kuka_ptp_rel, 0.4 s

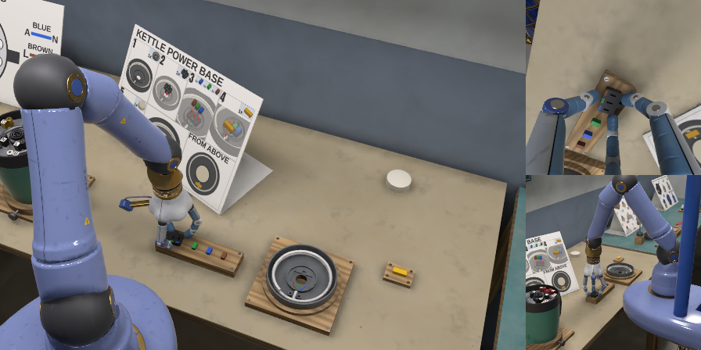R joints -38 29 -30 131 33 27 -25, 393 66 41, 0 0 -100, 100 10 0, 36, tips 0 -31 147, 17 12 149, -23 12 148. Torso joints 529. Base. Camera -231 -458 1117, 60 30 -74, 45 -89 1

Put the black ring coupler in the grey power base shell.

GRIP(54.2)
SET_thumb({thumb_x 0.0, thumb_y -2.1, thumb_z -0.9})
SET_index({index_x 10.5, index_y 4.2, index_z -3.2})
SET_middle({middle_x -4.1, middle_y 3.8, middle_z -1.2})
